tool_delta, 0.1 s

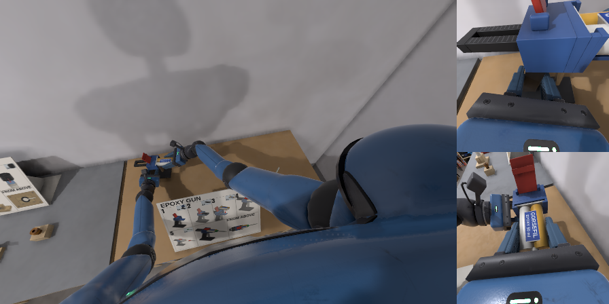R -340 772 464, -87 49 -7, -8 0 100, 51. L -436 844 454, -20 41 89, 96 27 9, 34. Base. Camera 903, 0 82 57, 100 0 0

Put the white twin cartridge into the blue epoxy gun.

R500500500500500500512 L501500499500500500467 B500500500
